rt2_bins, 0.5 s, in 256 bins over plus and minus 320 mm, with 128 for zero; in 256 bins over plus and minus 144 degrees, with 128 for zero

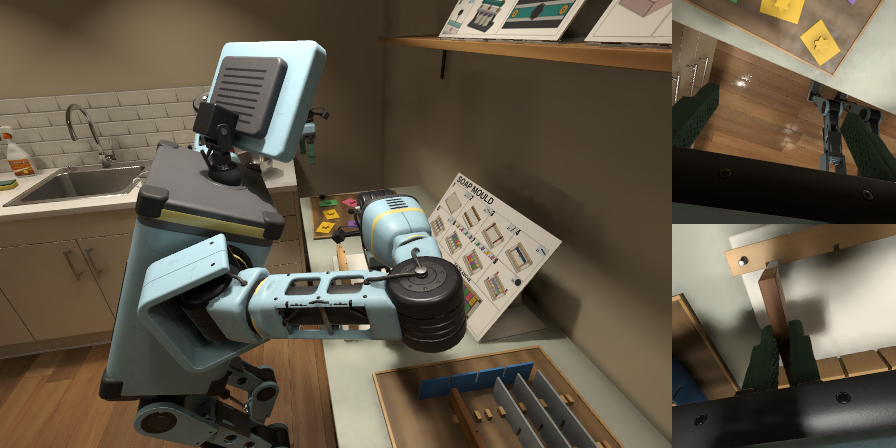R 396 -140 136, 0 -1 -100, 25 97 -1, 11. L 397 447 281, 0 0 -100, 0 -100 0, 110. Base. Camera 117 -729 674, 26 83 -49, 94 -33 -4

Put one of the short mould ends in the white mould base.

0 128 128 123 128 128 128 255 128 128 128 128 128 128 0 128 128 128
